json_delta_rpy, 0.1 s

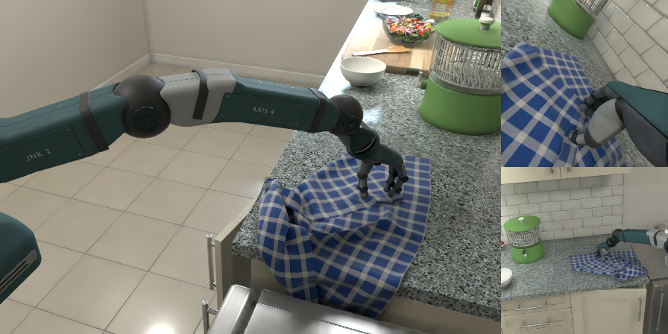R 542 -634 937, 1 -1 -100, 59 -81 2, 41, tips 15 19 124, 22 75 126, 4 75 126. Camera -310 -640 1523, 79 27 -55, 33 -94 1

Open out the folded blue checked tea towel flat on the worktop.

{"arm": {"position": {"x": -1.0, "y": 0.6, "z": -3.2}}}
